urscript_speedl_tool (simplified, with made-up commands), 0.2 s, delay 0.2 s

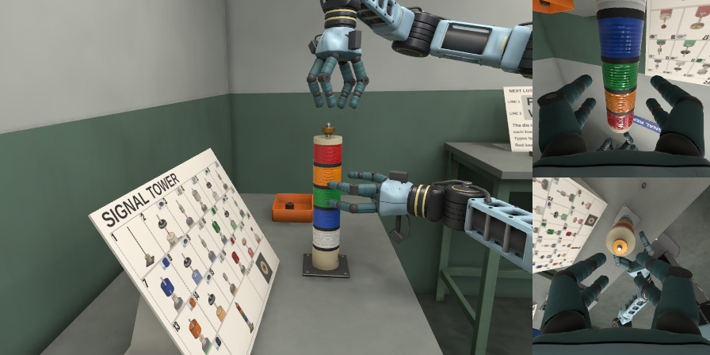R 138 43 752, -4 99 -9, 87 8 49, 38, tips 18 -27 131, 19 27 131, -19 27 131, -19 -27 131. L 156 219 736, -81 0 59, -59 0 -81, 76, tips 19 46 131, 19 -46 131, -19 -46 131, -19 46 131. Base. Camera 407, 0 25 97, 100 2 0

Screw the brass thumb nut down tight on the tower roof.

right: speedl(in_tool([0.002, 0.002, 0.078, -0.04, 0.00, -0.03]), a=5)
right: rq_move(167)
right: set_thumb([0.000, 0.000, 0.000])
right: set_index([0.000, 0.000, 0.000])
right: set_middle([0.000, 0.000, 0.000])
right: set_ring([0.000, 0.000, 0.000])
left: speedl(in_tool([0.000, -0.001, -0.170, 0.00, 0.00, 0.00]), a=5)
left: rq_move(81)
left: set_thumb([0.000, 0.000, 0.000])
left: set_index([0.000, 0.000, 0.000])
left: set_middle([0.000, 0.000, 0.000])
left: set_ring([0.000, 0.000, 0.000])
set_base([0.000, 0.000, 0.00])
